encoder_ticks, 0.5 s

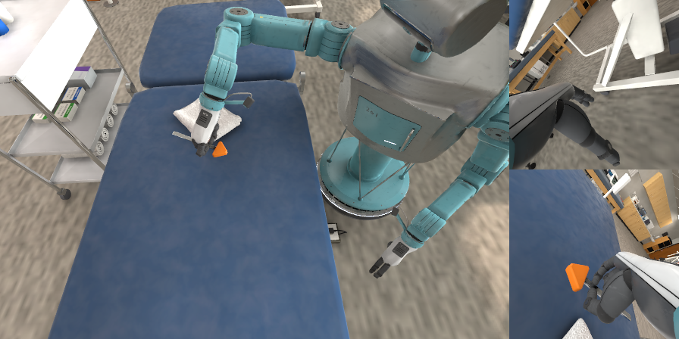R joints 124 63 -90 106 71 -71 29, 646 -328 813, 1 -18 -98, 97 23 -4, 1, tips 17 35 106, 20 56 107, 6 45 63. L joints -4 15 -3 119 4 -53 13, 429 260 445, -1 0 -100, -100 0 1, 96, tips 15 12 123, 21 -106 124, 4 -106 125. Torso joints 51. Camera 860 104 1402, -36 -39 -85, -68 73 -5
3460,2767,1024,3250,2858,1237,2372,1,17,35,106,20,56,107,6,45,63,1999,2222,2011,3401,2098,1444,2192,96,15,12,123,21,-106,124,4,-106,125,51

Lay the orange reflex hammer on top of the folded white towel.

3463,2947,1045,3385,2826,1164,2456,0,18,41,103,21,50,103,6,45,63,1999,2222,2011,3402,2097,1444,2192,96,15,12,123,21,-106,124,4,-106,125,51
